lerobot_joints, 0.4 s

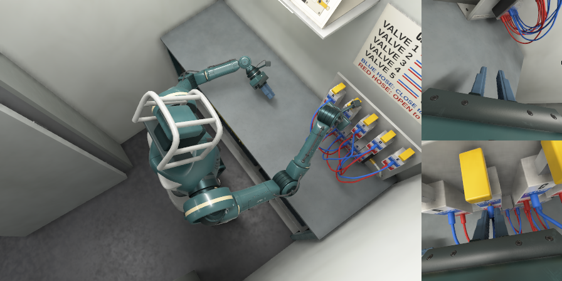R joints 70 1 -31 69 25 -95 18, 666 -57 282, 57 14 -81, 24 -97 0, 11. L joints 19 43 -13 89 105 -68 -28, 503 227 103, 32 -85 -41, -61 -52 60, 21. Torso joints 443. Base. Camera 130 -373 1393, 1 36 -93, 93 -34 -12
{"right_j1.pos": 69.7, "right_j2.pos": 1.0, "right_j3.pos": -31.2, "right_j4.pos": 68.6, "right_j5.pos": 25.2, "right_j6.pos": -94.8, "right_j7.pos": 18.1, "right_grip.pos": 10, "left_j1.pos": 18.5, "left_j2.pos": 43.1, "left_j3.pos": -13.2, "left_j4.pos": 88.9, "left_j5.pos": 104.5, "left_j6.pos": -67.8, "left_j7.pos": -27.5, "left_grip.pos": 19, "t1.pos": 443.4, "forward.pos": 0.0, "left.pos": 0.0, "turn_left.pos": 0.0}

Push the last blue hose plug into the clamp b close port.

{"right_j1.pos": 71.1, "right_j2.pos": 0.0, "right_j3.pos": -31.3, "right_j4.pos": 64.2, "right_j5.pos": 24.9, "right_j6.pos": -91.8, "right_j7.pos": 17.1, "right_grip.pos": 0, "left_j1.pos": 18.9, "left_j2.pos": 42.9, "left_j3.pos": -13.4, "left_j4.pos": 88.2, "left_j5.pos": 104.5, "left_j6.pos": -68.0, "left_j7.pos": -27.8, "left_grip.pos": 19, "t1.pos": 443.4, "forward.pos": 0.0, "left.pos": 0.0, "turn_left.pos": 0.0}
